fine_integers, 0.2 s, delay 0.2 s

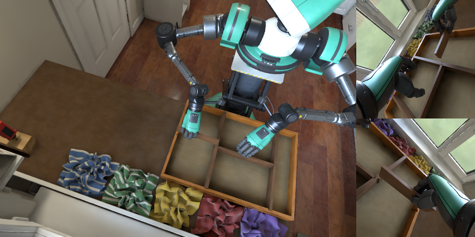R 510 -235 855, 0 -1 -100, 99 14 0, 3, tips 15 37 124, 21 56 125, 4 54 125, -12 56 120, -27 51 109. L 509 0 907, 6 -2 -100, -80 60 -6, 66, tips 15 -6 125, 21 -87 126, 4 -88 126, -12 -88 122, -27 -90 109. Base. Camera 943 -235 1764, -47 -8 -88, -30 95 7
50959,-23508,85518,20559,23675,-116,290,1494,3724,12429,2119,5631,12495,441,5399,12544,-1227,5564,11979,-2659,5143,10891,50949,36,90671,-13805,27722,-754,6589,1511,-630,12468,2117,-8676,12573,425,-8763,12572,-1233,-8784,12154,-2731,-8981,10900,0,0,0

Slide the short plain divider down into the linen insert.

50873,-23635,84999,20527,23707,-107,0,1449,6590,11106,2006,4141,11877,494,4112,11855,-1226,5547,11971,-2681,5022,10876,50972,-284,90402,-13397,28378,-79,6581,1517,-637,12470,2115,-8690,12573,429,-8695,12588,-1229,-8826,12143,-2722,-8982,10906,-3,3,1
